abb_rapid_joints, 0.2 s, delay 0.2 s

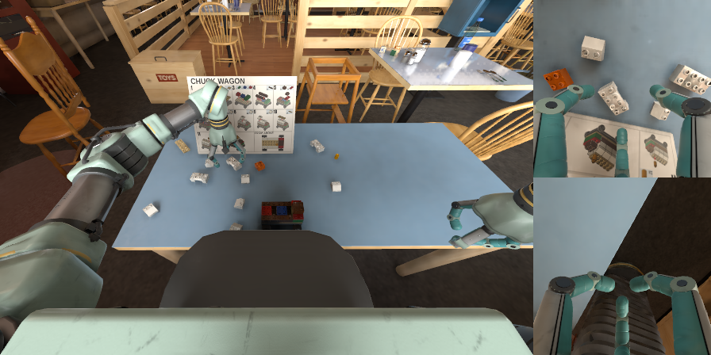R joints 98 102 -92 134 -126 118 -7, 251 -459 860, 0 0 -100, -100 0 0, 24, tips 0 -20 132, 18 10 132, -17 10 133. L joints 75 23 -72 74 -148 120 141, 589 147 785, 0 -1 -100, -71 71 0, 88, tips 0 52 147, 45 -26 147, -45 -26 147. Torso joints 249. Base. Head 0 52. Camera 100 -2 1278, 62 0 -79, 0 -100 0
T_ROB_R: MoveAbsJ [98.5,101.5,-91.5,133.7,-126.2,117.8,-7.2], vmax, fine, tool0;
T_ROB_R: g_MoveTo 24.1;
T_ROB_R: Set_thumb [0.0,-19.9,132.3];
T_ROB_R: Set_index [17.5,10.2,132.3];
T_ROB_R: Set_middle [-17.4,10.1,132.7];
T_ROB_L: MoveAbsJ [75.1,23.2,-71.7,74.1,-147.5,120.3,141.5], vmax, fine, tool0;
T_ROB_L: g_MoveTo 87.9;
T_ROB_L: Set_thumb [0.0,52.1,146.9];
T_ROB_L: Set_index [44.8,-25.9,146.6];
T_ROB_L: Set_middle [-45.0,-26.1,146.7];
Set_torso [249.2];
Set_base [0.0,0.0,0.0];
Set_head [0.0,51.6];

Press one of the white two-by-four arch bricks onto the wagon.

T_ROB_R: g_MoveTo 24.4;
T_ROB_R: Set_thumb [0.0,-19.7,132.2];
T_ROB_R: Set_index [17.3,10.7,132.6];
T_ROB_R: Set_middle [-17.0,9.7,132.0];
T_ROB_L: MoveAbsJ [74.0,22.9,-71.5,73.4,-147.8,119.1,141.5], vmax, fine, tool0;
T_ROB_L: g_MoveTo 88.2;
T_ROB_L: Set_thumb [0.0,52.3,146.9];
T_ROB_L: Set_index [45.1,-26.1,146.7];
T_ROB_L: Set_middle [-45.4,-26.2,146.7];
Set_head [0.1,51.6];
